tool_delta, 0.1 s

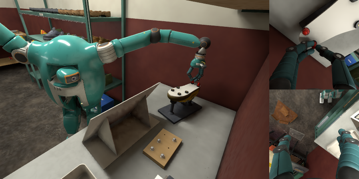R -673 132 438, 0 100 0, 100 0 7, 126, tips 0 -75 146, 12 74 147, -12 74 147. L 414 391 823, 0 100 0, -100 0 -3, 1, tips 0 12 144, 12 -7 145, -12 -6 144. Base. Camera 600, 2 51 86, 100 -4 0

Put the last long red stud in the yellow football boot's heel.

R500500500 L500499499500500497499t500498499i500499500m500497501 B500500500
